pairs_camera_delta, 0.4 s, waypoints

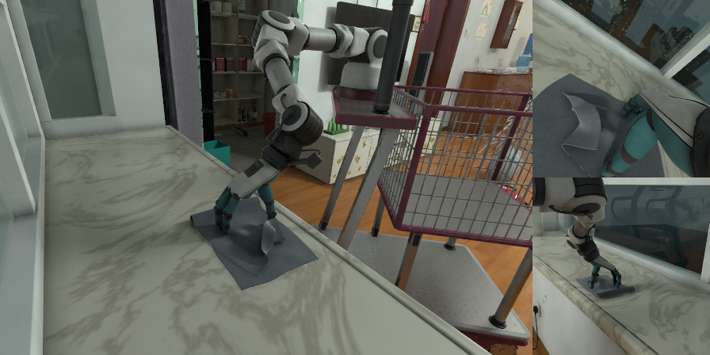R -39 99 617, -5 91 41, -92 11 -37, 90, tips 16 -7 124, 21 97 125, 4 98 125, -12 97 122. Camera 1020, 4 -91 -41

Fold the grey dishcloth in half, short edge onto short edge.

position x=+5 y=-43 z=-18 rotation rx=+0.0 ry=-0.1 rz=+0.0 grip=+2 thumb thumb_x=+0 thumb_y=+1 thumb_z=+0 index index_x=+0 index_y=+2 index_z=+0 middle middle_x=+0 middle_y=+2 middle_z=+0 ring ring_x=+0 ring_y=+3 ring_z=+0
